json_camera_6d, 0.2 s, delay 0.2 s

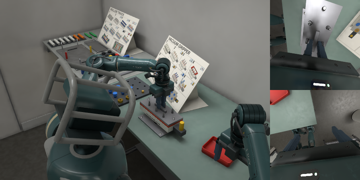R 300 242 766, 1 84 54, 57 44 -69, 110. L 123 72 1202, 1 84 54, 82 -31 48, 17. Base. Camera 821, -1 -84 -54
{"right": {"position": [0.300, 0.242, 0.766], "rotation": [0.822, -0.313, 0.476, 0.570, 0.444, -0.691], "gripper": 0.110}, "left": {"position": [0.123, 0.072, 1.202], "rotation": [-0.570, -0.442, 0.692, 0.822, -0.313, 0.477], "gripper": 0.017}, "base": [0.000, 0.000, 0.000]}

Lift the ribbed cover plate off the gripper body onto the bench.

{"right": {"position": [0.300, 0.242, 0.766], "rotation": [0.822, -0.313, 0.476, 0.570, 0.444, -0.691], "gripper": 0.110}, "left": {"position": [0.124, 0.081, 1.207], "rotation": [-0.570, -0.442, 0.693, 0.822, -0.313, 0.476], "gripper": 0.017}, "base": [0.000, 0.000, 0.000]}
